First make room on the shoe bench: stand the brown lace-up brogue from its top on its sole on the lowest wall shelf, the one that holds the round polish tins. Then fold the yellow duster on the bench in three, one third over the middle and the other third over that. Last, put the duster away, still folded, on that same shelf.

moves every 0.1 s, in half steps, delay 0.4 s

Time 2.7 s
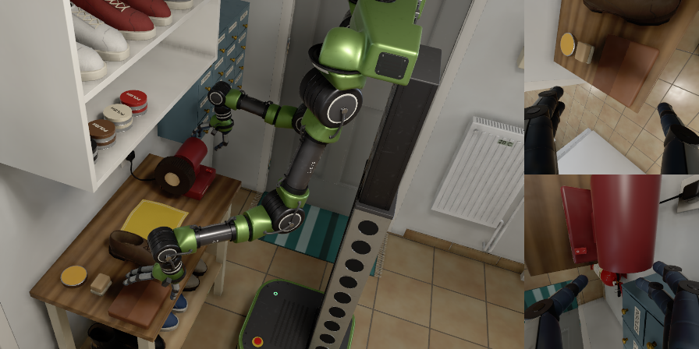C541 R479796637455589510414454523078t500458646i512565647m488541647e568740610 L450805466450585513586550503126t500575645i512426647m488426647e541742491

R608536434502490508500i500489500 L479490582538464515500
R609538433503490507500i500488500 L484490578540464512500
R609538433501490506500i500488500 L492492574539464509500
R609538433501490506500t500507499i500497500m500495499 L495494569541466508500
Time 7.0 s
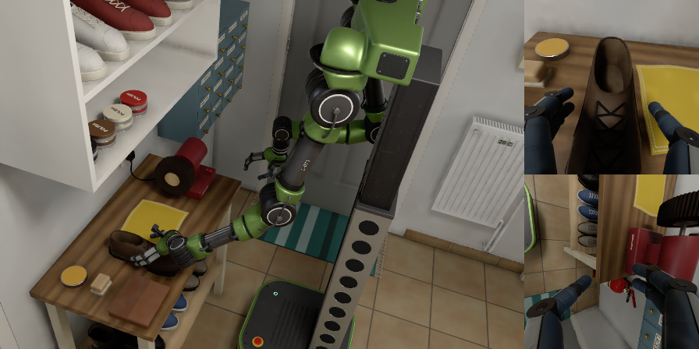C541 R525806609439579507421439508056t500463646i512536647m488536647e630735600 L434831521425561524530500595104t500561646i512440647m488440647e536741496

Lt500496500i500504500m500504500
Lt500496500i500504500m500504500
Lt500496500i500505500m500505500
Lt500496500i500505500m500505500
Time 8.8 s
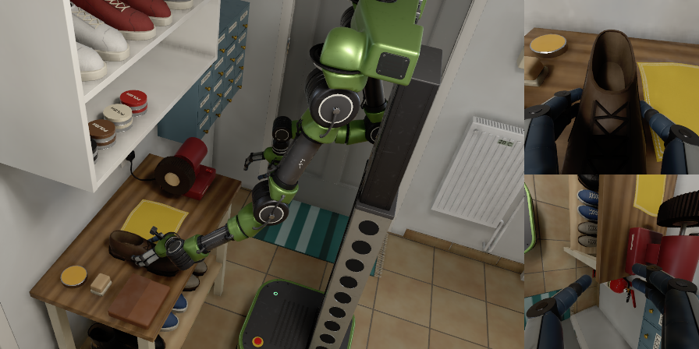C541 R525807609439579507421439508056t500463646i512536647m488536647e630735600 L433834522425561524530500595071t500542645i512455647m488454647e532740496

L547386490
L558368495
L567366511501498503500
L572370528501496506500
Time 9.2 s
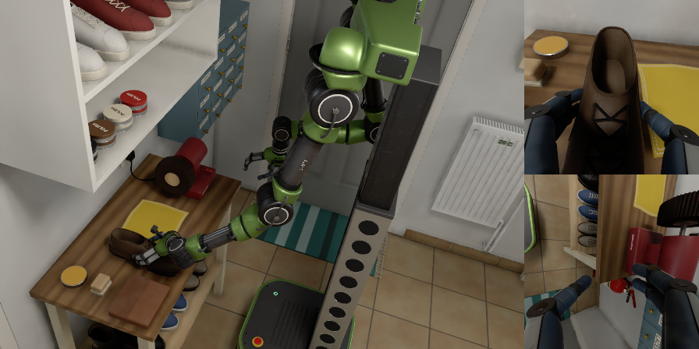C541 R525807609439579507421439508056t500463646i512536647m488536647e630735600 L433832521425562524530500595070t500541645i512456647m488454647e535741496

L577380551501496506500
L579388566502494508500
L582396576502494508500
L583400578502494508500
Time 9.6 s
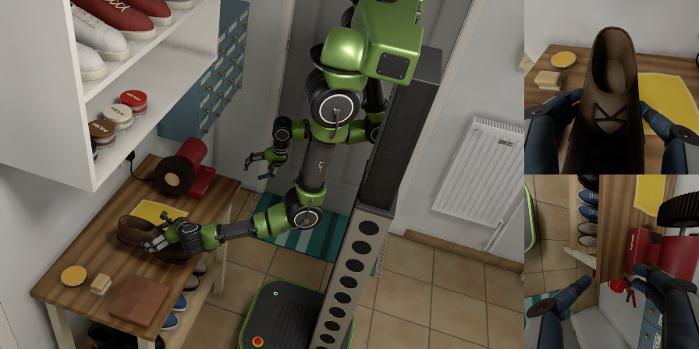C541 R525806609439579507421439508056t500463646i512536647m488536647e630735600 L443811521425562524530500595070t500541645i512456647m488454647e557743498

L584400579502494508500
L584400579504494508500
L584400579504494508500
L584402579504496508500
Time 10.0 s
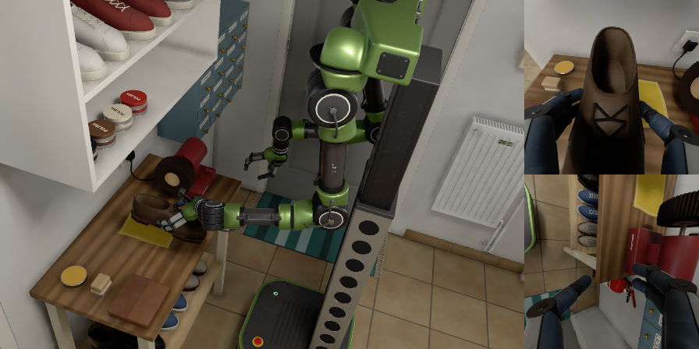C541 R525807609439579507421439508056t500463646i512536647m488536647e630735600 L454796530422559522527500596070t500541645i512456647m488454647e576741497

L584402579502496508500
L584402579502496508500
L584400579503494507500
L583398581504494508500
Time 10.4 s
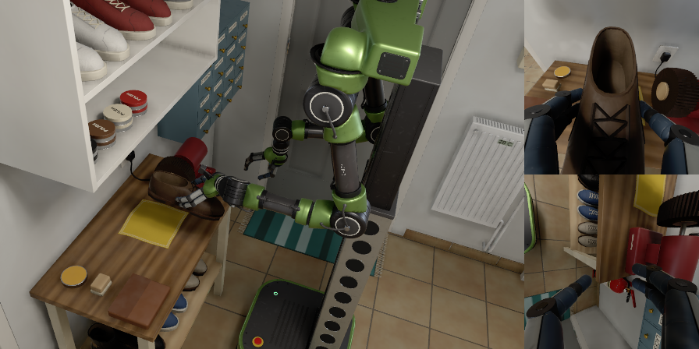C541 R525806609439579507421439508056t500463646i512536647m488536647e630735600 L468779544419556519523501597070t500541645i512456647m488454647e589737488

L581396580504494508500
L575392578504494508500
L569384574504492508500
L560378568504492508500
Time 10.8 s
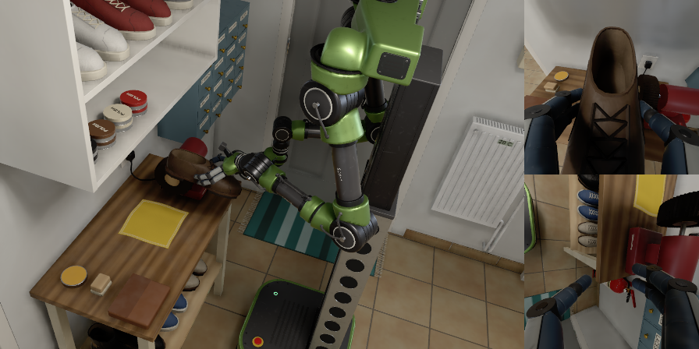C541 R525806609439579507421439508056t500463646i512536647m488536647e630735600 L481764556417553516520501598070t500541645i512456647m488454647e588735472

L551372565503492507500
L544368560501492506500
L537364556501492506500
L532362553501494506500
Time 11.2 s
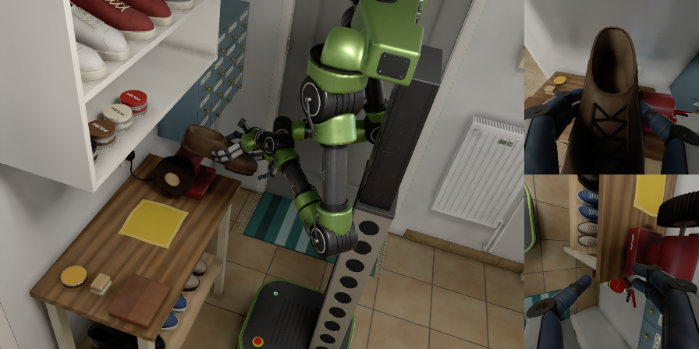C541 R525806609439579507421439508056t500463646i512536647m488536647e630735600 L493747569414549515517501598070t500541645i512456647m488454647e573736465

L529362550502494504500
L528362552502494504500
L528362552501494506500
L528360552499494504500
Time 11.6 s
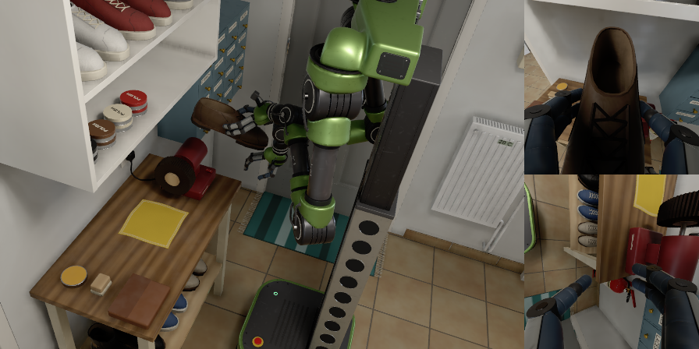C541 R525807609439579507421439508056t500463646i512536647m488536647e630735600 L499726579412545512513500599070t500541645i512456647m488454647e562741478

L529360550499494504500
L529366548499494504500
L521402533
hold
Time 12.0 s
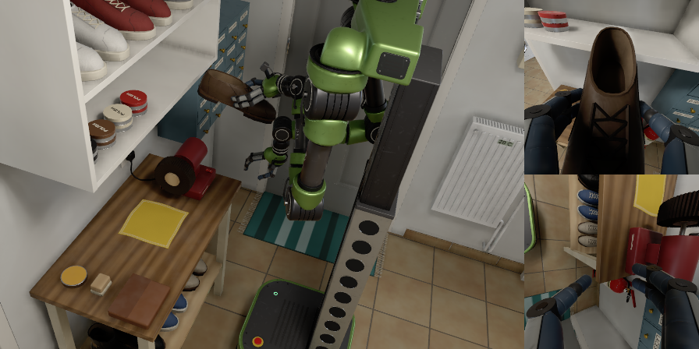C541 R525807609439579507421439508056t500463646i512536647m488536647e630735600 L503704587410543509510500599070t500541645i512456647m488454647e557743502

hold
hold
hold
hold
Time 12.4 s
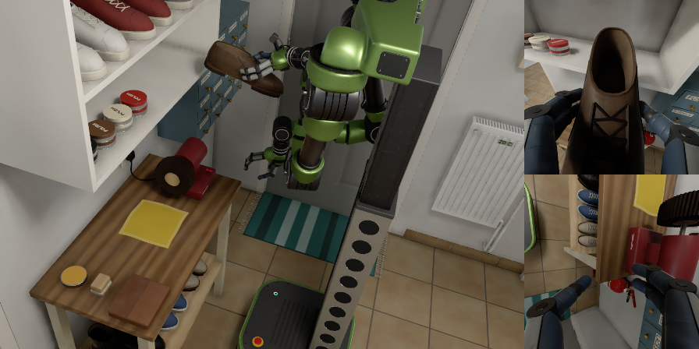C541 R525807609439579507421439508056t500463646i512536647m488536647e630735600 L507685595409541506507500600070t500541645i512456647m488454647e557738529

hold
L458498487501502496500
L414500474500504493500
L374500462499506490500
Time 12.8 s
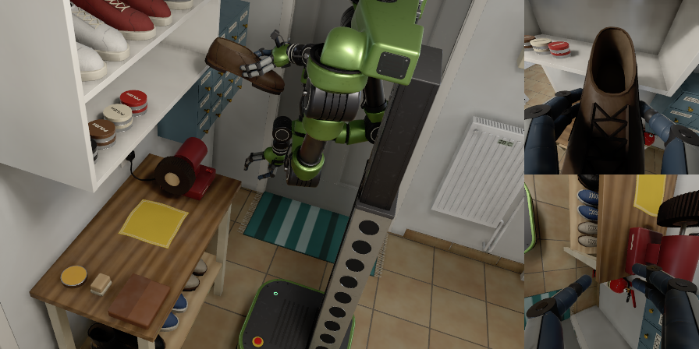C541 R525807609439579507421439508056t500463646i512536647m488536647e630735600 L507684595409540506507500600070t500541645i512456647m488454647e557737532

L360502458499508490500
L357500456499508490500
L358500457499508490500
L360500458499508490500
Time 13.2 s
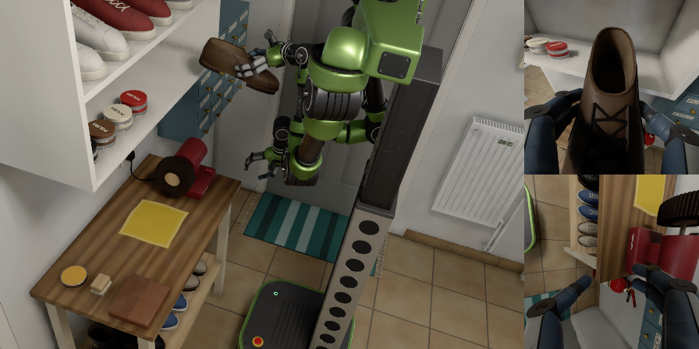C541 R525807609439579506422439508056t500463646i512536647m488536647e630735600 L502684594409542507508500600070t500541645i512456647m488454647e555737532

L362502459499508490500
L361502461499510487500
L357504463497512486500
L356506465497514486500
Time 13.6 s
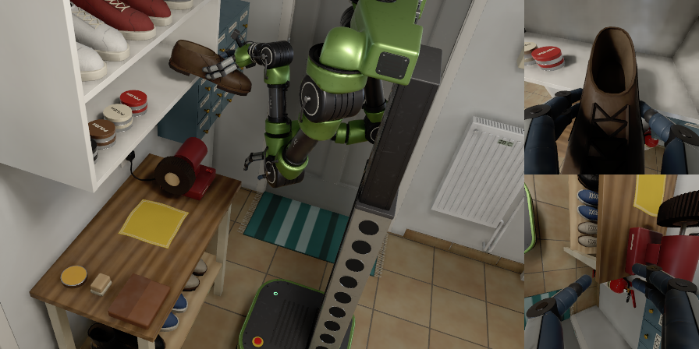C541 R525807609439579507421439508056t500463646i512536647m488536647e630735600 L477685587413548511512500599070t500541645i512456647m488454647e543736531

L354506466497516486500
L358508469498516484500
L361508471497516483500
L382514475497514486500
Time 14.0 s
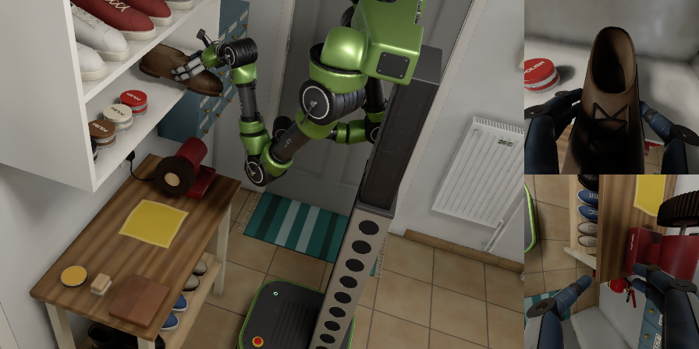C541 R525807609439579506421439508056t500463646i512536647m488536647e630735600 L454686581417554515518500598070t500541645i512456647m488454647e528733528

L411520479497512491500
L447526486
L477528492
L495520497
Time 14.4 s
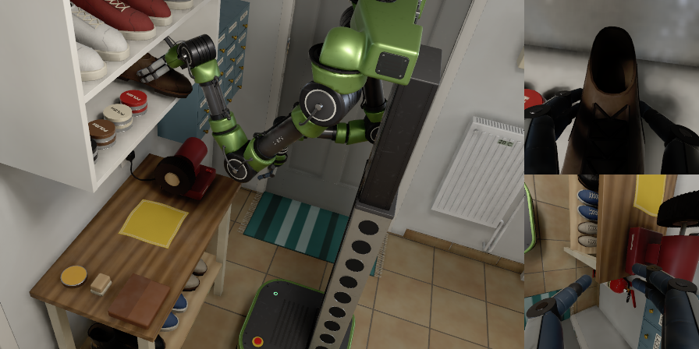C541 R525807609439579507421439508056t500463646i512536647m488536647e630735600 L431688577424561521527500596070t500541645i512456647m488454647e512727525

hold
hold
hold
hold
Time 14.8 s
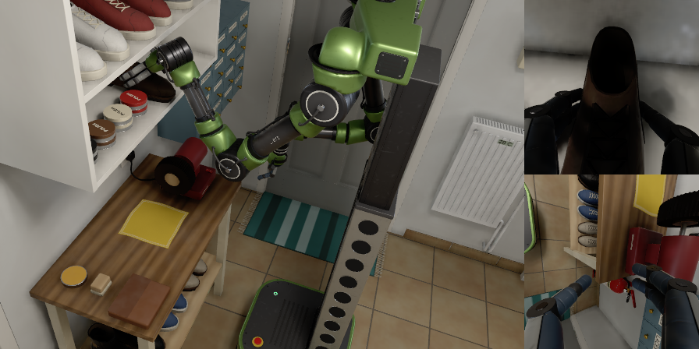C541 R525807609439579507421439508056t500463646i512536647m488536647e630735600 L422693575426564524531500595070t500541645i512456647m488454647e506724522

L503502499t500484498i500515499m500514499
Lt500500501i500500501m500500501
Lt500501500i500499500m500498500
Lt500502500i500497500m500497500
Lt500503500i500497500m500497500
Lt500510500i500493500m500493500
Lt500519500i500484500m500482500
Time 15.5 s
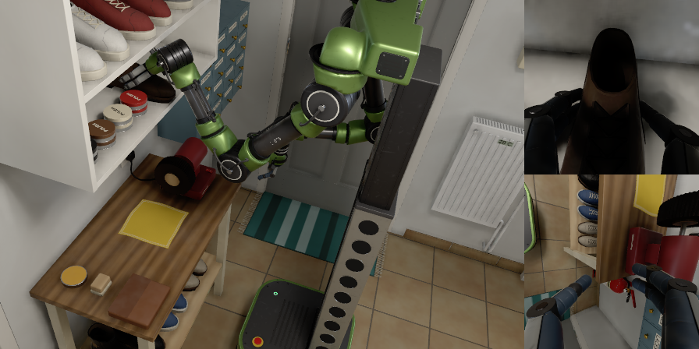C541 R525807609439579507421439508056t500463646i512536647m488536647e630735600 L422693575426563524531500595070t500542645i512455647m488454647e507725522

Lt500516500i500488500m500481499
Lt500509500i500493499m500489499
Lm500502499
L512490496502500501500m500506500
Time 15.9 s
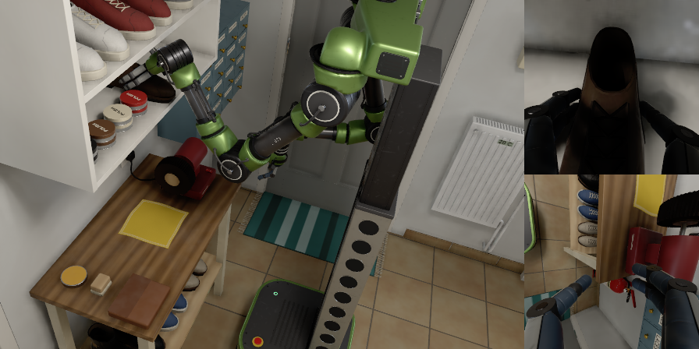C541 R525807609439579507421439508056t500463646i512536647m488536647e630735600 L422694575426563524531500595079t500546645i512451647m488450647e507725522

L528476490502500504500
L550462485503500507500
L570454481502498511500m500501500
L591450478504496512500
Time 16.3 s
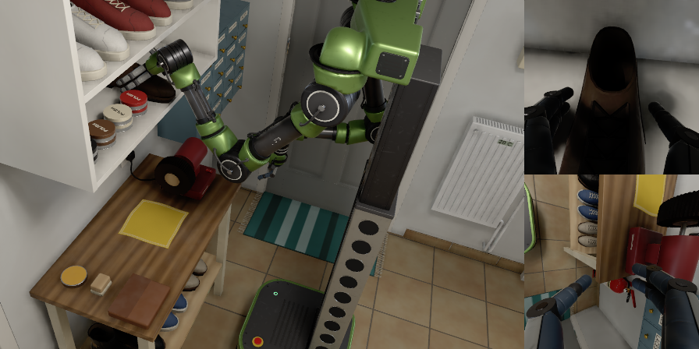C541 R525807609439579507421439508056t500463646i512536647m488536647e630735600 L422694575426563524531500595108t500561646i512440647m488434647e507725522

L612452478505492515500
L630456488506490516500
L641466504505486518500
L644476525505482518500
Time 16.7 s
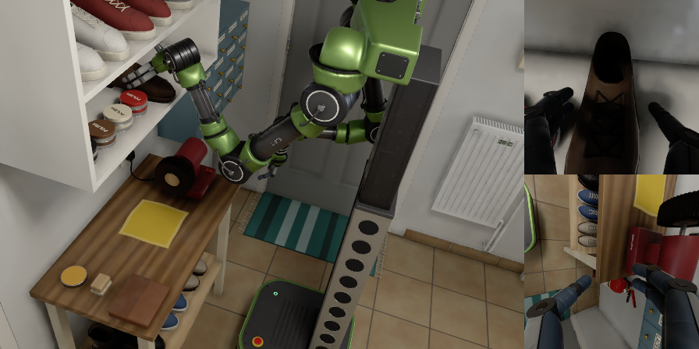C541 R525807609439579507421439508056t500463646i512536647m488536647e630735600 L426690574425562524531500595105t500561646i512439646m488439647e509726522

L643488544502480518500
L641500552502480518500
L637516554502480518500
L615544540503484514500
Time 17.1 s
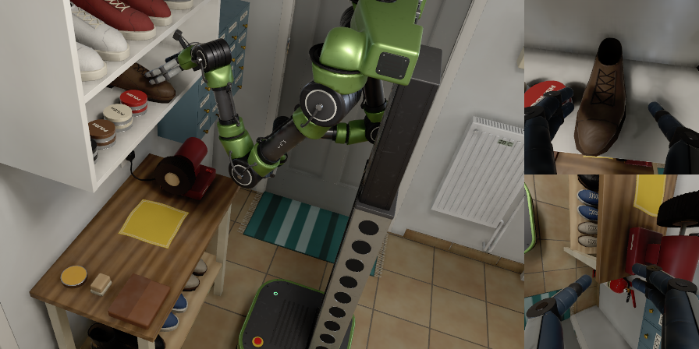C541 R525807609439579507421439508056t500463646i512536647m488536647e630735600 L446682571418554522526500597105t500561646i512439646m488439647e518731523

L582582518502492504500
L547614495499500497500
L523636479498504492500
L510644473499506490500
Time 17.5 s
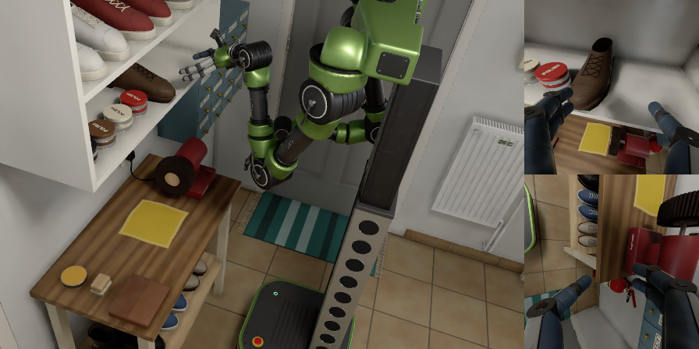C541 R525807609439579507421439508056t500463646i512536647m488536647e630735600 L468682579412545513515500599105t500561646i512439646m488439647e535736527

L508648474499508490500
L507648476499508490500
L508648477498508489500
L505646474498506489500
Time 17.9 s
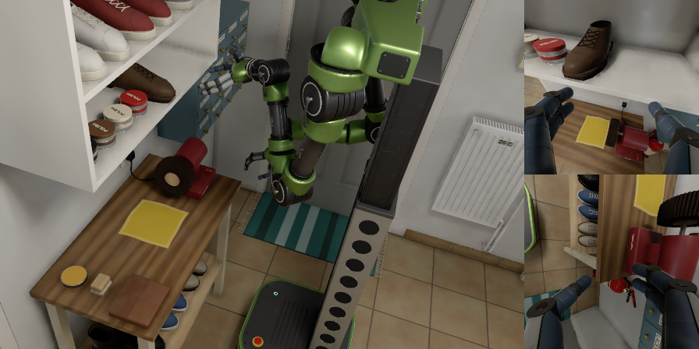C541 R525807609439579506421439508056t500463646i512536647m488536647e630735600 L478697581411544511512501599105t500561646i512439646m488439647e550742513

L500646474498506489500
L492646473499506487500
L485646471497508483500
L477644470493508481500
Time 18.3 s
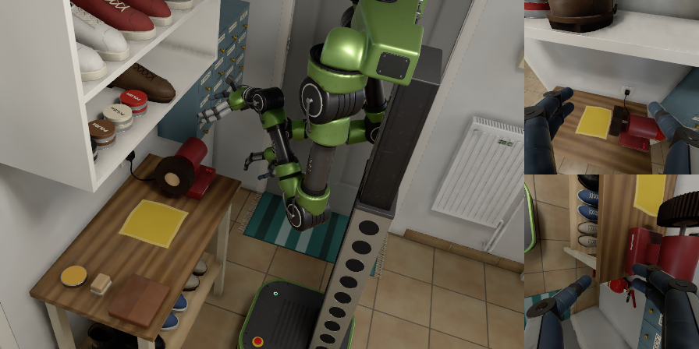C541 R525806609439579507421439508056t500463646i512536647m488536647e630735600 L479720578414549514516500599105t500561646i512439646m488439647e561743493

L469642470493508478500
L462638470489508476500
L453636469490510475500
L448634470489510473500
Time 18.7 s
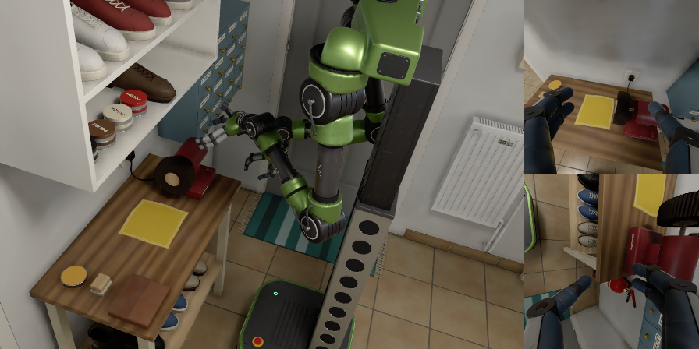C541 R525806609439579507421439508056t500463646i512536647m488536647e630735600 L478741574418554516519500598105t500561646i512439646m488439647e569741482

L444634468489510473500
L443632470488508475500
L443632467488508475500
L442632469488508475500
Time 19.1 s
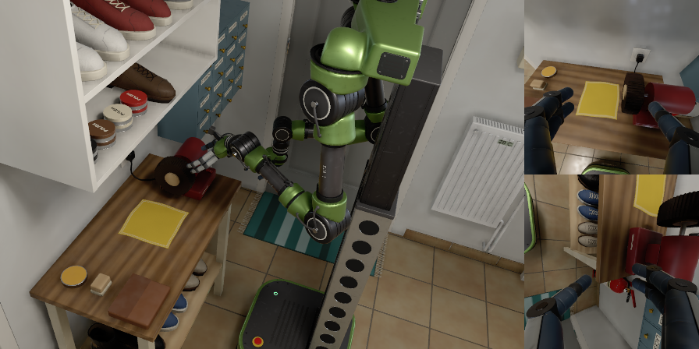C541 R525806609439579507421439508056t500463646i512536647m488536647e630735600 L473766569426566517524503597105t500561646i512439646m488439647e572741485

L442632469489508473500
L453608474490508479500
L472570481
L489532491497502493500
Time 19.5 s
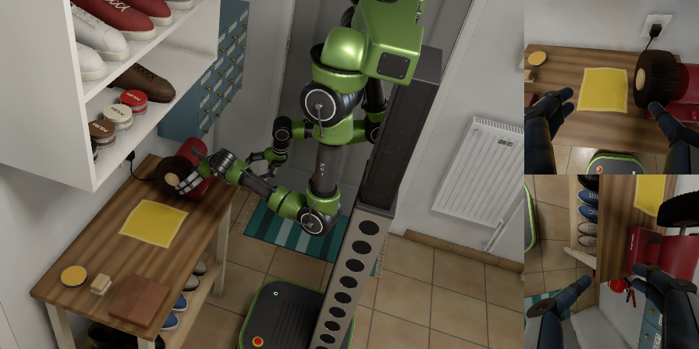C541 R525806609439579507421439508056t500463646i512536647m488536647e630735600 L464788564437576516530505595105t500561646i512439646m488439647e567743492

hold
L501500498
hold
hold
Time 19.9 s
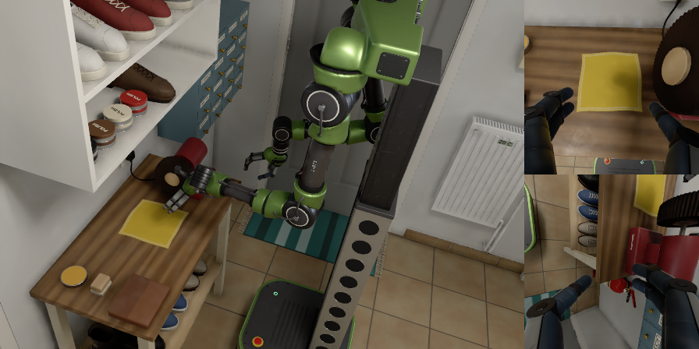C541 R525807609439579507421439508056t500463646i512536647m488536647e630735600 L456806560447584514534506594105t500561646i512439646m488439647e556743499

R500510500e501510498 L500508500e500510500
R500526500e501528498 L501526498e500528500
R501544498e501544498 L503544499e500544500
R501552498e501554498 L503552499e500554500
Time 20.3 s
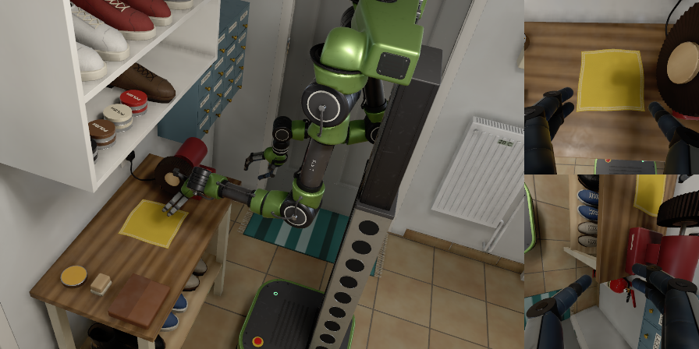C541 R525806609439579507421439508056t500463646i512536647m488536647e630735600 L456808559448585514535506594105t500561646i512439646m488439647e555743499

R503548499e501552498 L503548499e500552500
R503534499e501538498 L501534498e500538500
L501516498
hold
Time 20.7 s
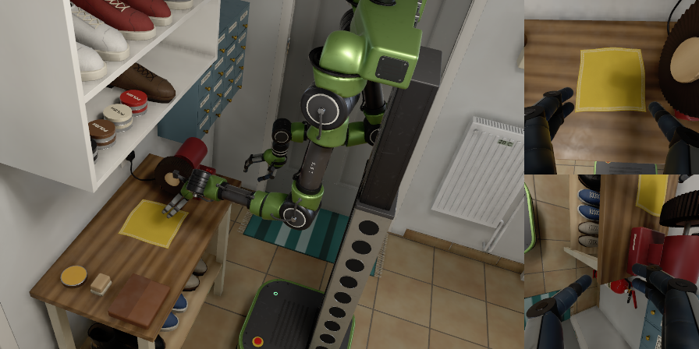C541 R525810609439579507421439508056t500463646i512536647m488536647e629738600 L455811559448585514535506594105t500561646i512439646m488439647e555746499

hold
hold
L491534503499500494500
L478570507496500488500
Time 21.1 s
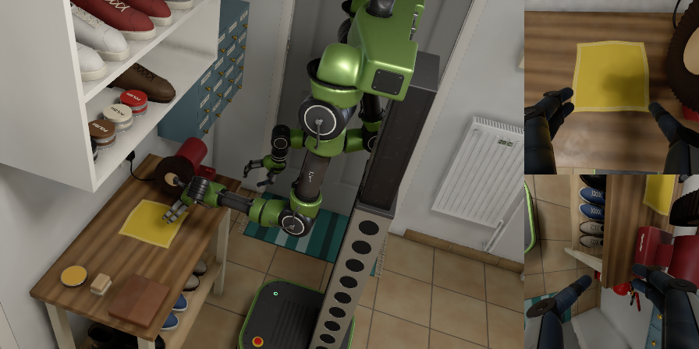C541 R525816609439579507421439508056t500463646i512536647m488536647e630745600 L456818559448585514535506594105t500561646i512439646m488439647e555753499

R500500500 L467596510497498483500
L467600510495498482500
L477582506
L489560502
L498544499
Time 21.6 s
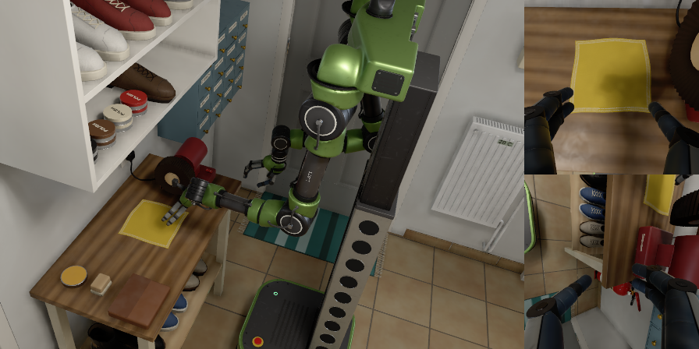C541 R525816609439579507421439508056t500463646i512536647m488536647e630745600 L454822560450586513535506594105t500561646i512439646m488439647e552753501

L503534499
L503524499
hold
hold
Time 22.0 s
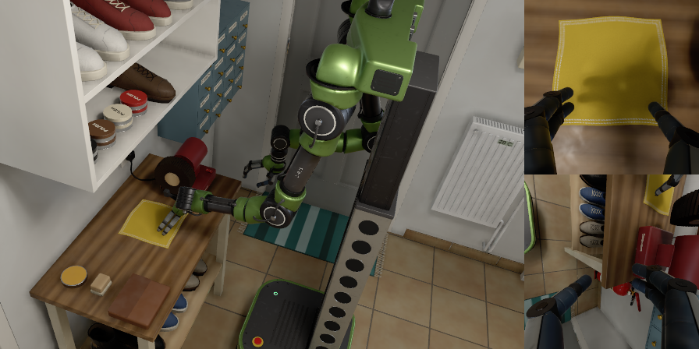C541 R525817609439579507421439508056t500463646i512536647m488536647e630745600 L450836561457590511534505594105t500561646i512439646m488439647e541751506

hold
hold
L514508485t500501500
L527504470
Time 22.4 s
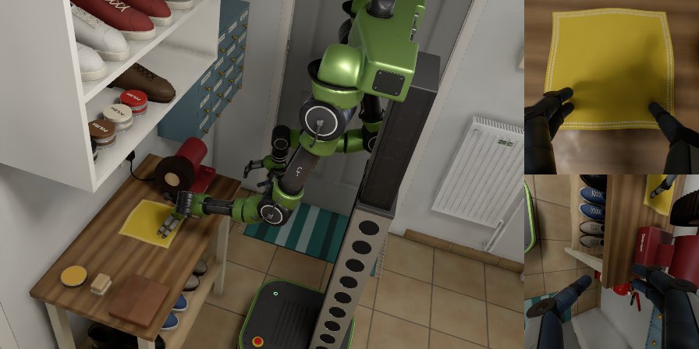C541 R525816609439579507422439508056t500463646i512536647m488536647e630745600 L450839561457589512534504594105t500561645i512439646m488439646e539751506

L544502452498502499500m500501500
L553502441
L557502435498504499500
L558502433t500498501m500500501
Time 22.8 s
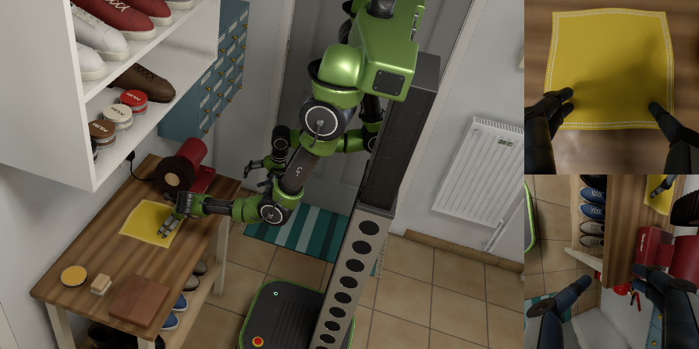C541 R525816609439579507422439508056t500463646i512536647m488536647e630745600 L450839561457589512534504594105t500561645i512439646m488439646e539751506

L558502433
L557502435497504501500
L557504435t500498500
L557504435498504499500t500498500
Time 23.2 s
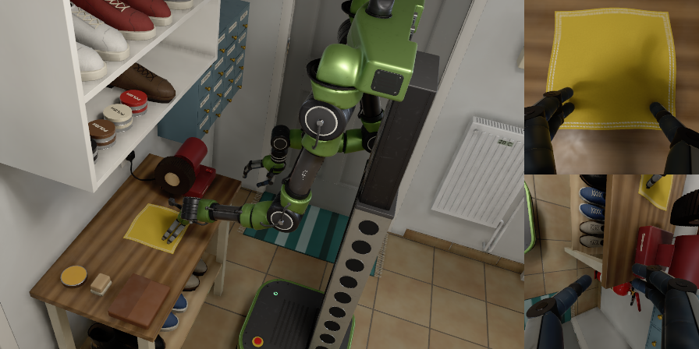C541 R525817609439579507421439508056t500463646i512536647m488536647e629745600 L456839554457590512535504593107t500563645i512439646m488440646e547753502

L557502435t500497500
L554496440498504499500
L539472456m500500499
L522450474
